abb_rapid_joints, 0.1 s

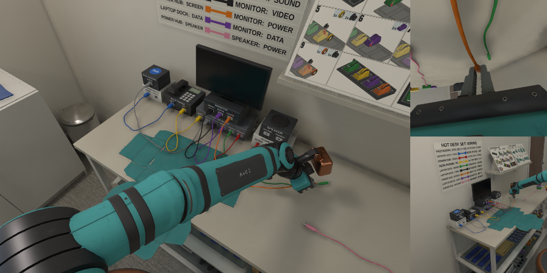R joints 10 5 109 -47 34 66, 786 -221 888, 52 -51 -69, 69 72 -1, 10. Camera 226 -213 1555, 53 43 -73, 66 -76 3
MoveAbsJ [10.1,4.9,109.3,-47.2,33.6,66.3], vmax, fine, tool0;
g_MoveTo 10.3;

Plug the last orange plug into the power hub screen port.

MoveAbsJ [9.4,2.9,111.0,-32.8,25.1,43.8], vmax, fine, tool0;
g_MoveTo 0.0;
